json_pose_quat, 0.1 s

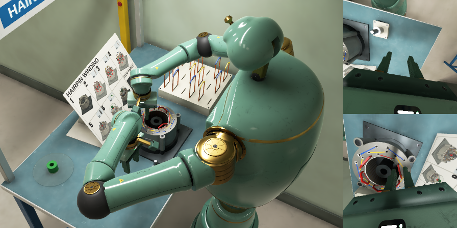R 447 -54 143, 0 -1 -100, 86 51 0, 18. L 329 207 221, -1 0 -100, 0 100 0, 44. Base. Camera -148 823 1334, 31 -59 -74, -87 -49 2
{"right": {"position": [0.447, -0.054, 0.143], "rotation": [0.002, 0.495, 0.869, -0.002], "gripper": 0.018}, "left": {"position": [0.329, 0.207, 0.221], "rotation": [0.004, 0.000, -1.000, 0.001], "gripper": 0.044}, "base": [0.000, 0.000, 0.000]}

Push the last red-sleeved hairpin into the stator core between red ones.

{"right": {"position": [0.447, -0.055, 0.156], "rotation": [0.003, 0.495, 0.869, -0.001]}}
